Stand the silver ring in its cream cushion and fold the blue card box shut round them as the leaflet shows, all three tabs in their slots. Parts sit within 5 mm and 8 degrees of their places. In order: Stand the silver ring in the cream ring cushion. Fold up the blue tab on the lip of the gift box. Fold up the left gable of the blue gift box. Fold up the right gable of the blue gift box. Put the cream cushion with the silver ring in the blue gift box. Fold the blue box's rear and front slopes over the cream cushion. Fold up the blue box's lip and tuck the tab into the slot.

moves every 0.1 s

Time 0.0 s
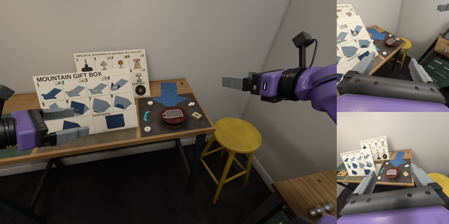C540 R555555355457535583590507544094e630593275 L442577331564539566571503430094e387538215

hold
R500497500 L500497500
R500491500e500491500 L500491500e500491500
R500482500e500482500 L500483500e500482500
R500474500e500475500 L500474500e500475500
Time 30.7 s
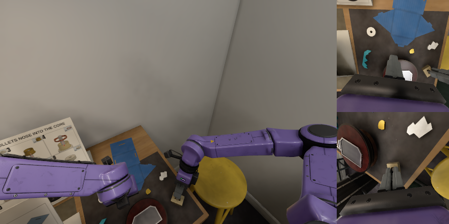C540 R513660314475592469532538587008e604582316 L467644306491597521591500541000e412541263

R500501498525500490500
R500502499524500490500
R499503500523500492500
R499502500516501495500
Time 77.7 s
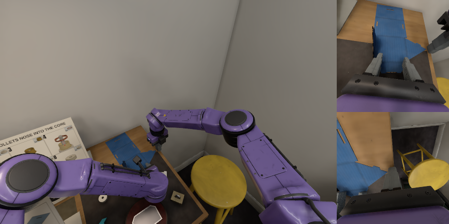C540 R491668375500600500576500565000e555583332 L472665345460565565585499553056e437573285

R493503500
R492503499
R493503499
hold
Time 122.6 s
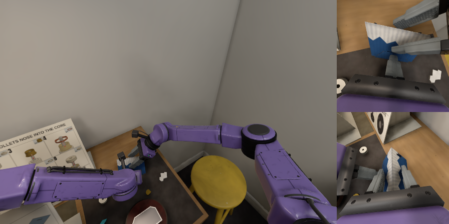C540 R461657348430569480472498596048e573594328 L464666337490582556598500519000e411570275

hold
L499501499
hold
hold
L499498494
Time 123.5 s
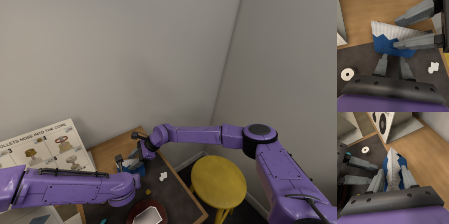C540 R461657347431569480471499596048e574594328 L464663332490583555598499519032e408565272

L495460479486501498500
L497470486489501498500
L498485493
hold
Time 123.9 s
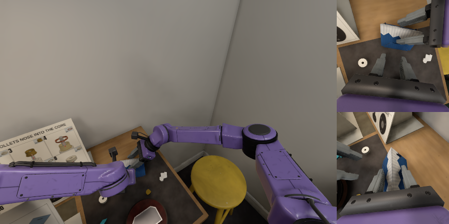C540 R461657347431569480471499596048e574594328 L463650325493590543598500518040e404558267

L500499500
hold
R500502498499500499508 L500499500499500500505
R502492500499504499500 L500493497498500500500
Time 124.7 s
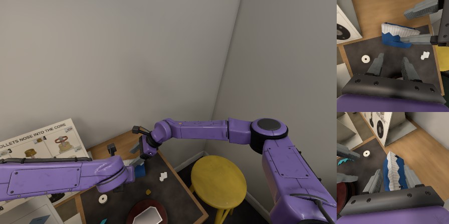C540 R465647348432572486481500598061e579587328 L463644323493592538598500518050e403554264

R537464506499521484500
R539474506498528483500 L500499499
R538482506498532483500
R537487504498535483500
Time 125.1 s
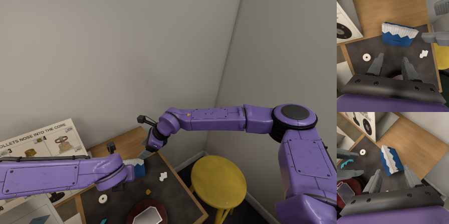C540 R478637350445583504511503599061e587572326 L464643322494593537598500518050e403553264

R535489504498534484500
R524493502499524489500
R512497502
R504500501
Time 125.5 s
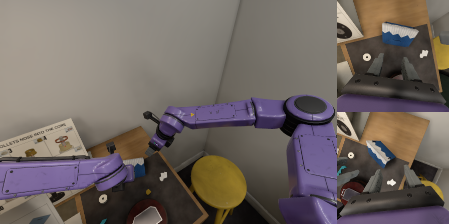C540 R487634351461590517541501591061e589565324 L464643322494593537598500518050e403553264

hold
hold
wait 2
R500499499
R500498497
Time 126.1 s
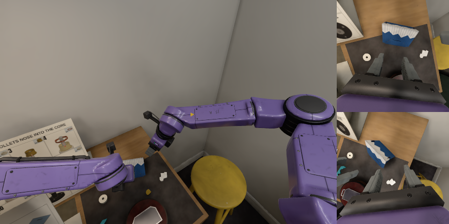C540 R487634351461591518542500591061e588565324 L464643322494593537598500518050e403553264

hold
L500499499
hold
hold
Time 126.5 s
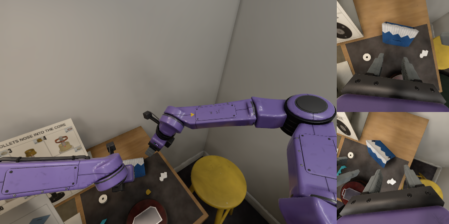C540 R487634350461591518542500591061e588564324 L464643322494593537598500518050e403553264

hold
hold
hold
hold
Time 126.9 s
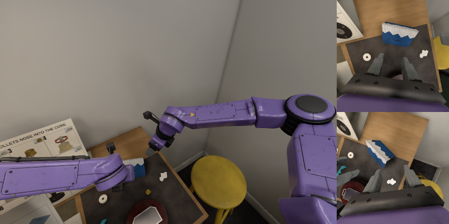C540 R487634350461591517542500591061e588564324 L464643322494593537598500518050e403553264

hold
hold
hold
hold
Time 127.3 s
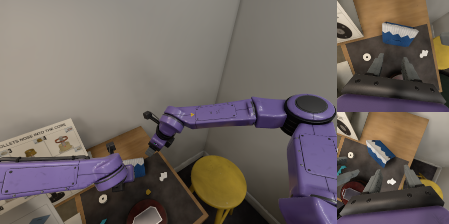C540 R487634350461591517542500591061e588564324 L464643322494593537598500518050e403553264

done
